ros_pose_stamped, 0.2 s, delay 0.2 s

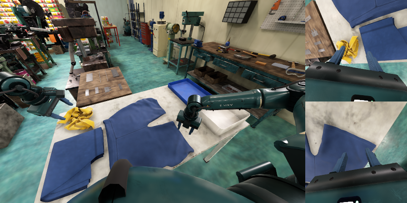R 377 -284 122, 0 0 -100, -71 -70 0, 55. L 541 297 273, 32 -12 -94, -88 33 -34, 66. Base. Head -15 42. Camera 110 -22 635, 72 -19 -67, -26 -97 0
right_pose: {position: {x: 0.3770, y: -0.2839, z: 0.1219}, orientation: {x: -0.923, y: 0.386, z: -0.001, w: 0.000}}
right_gripper: {position: 0.0551}
left_pose: {position: {x: 0.5412, y: 0.2970, z: 0.2728}, orientation: {x: -0.561, y: 0.810, z: -0.142, w: 0.099}}
left_gripper: {position: 0.0655}
base: {forward: 0.0000, left: 0.0000, turn_left: 0.000}
head: {pan: -0.262, tilt: 0.734}

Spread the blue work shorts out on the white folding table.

right_pose: {position: {x: 0.3769, y: -0.2839, z: 0.1217}, orientation: {x: -0.922, y: 0.386, z: -0.001, w: 0.000}}
left_pose: {position: {x: 0.5412, y: 0.2970, z: 0.2728}, orientation: {x: -0.560, y: 0.810, z: -0.142, w: 0.099}}
base: {forward: 0.0029, left: -0.0270, turn_left: 0.065}
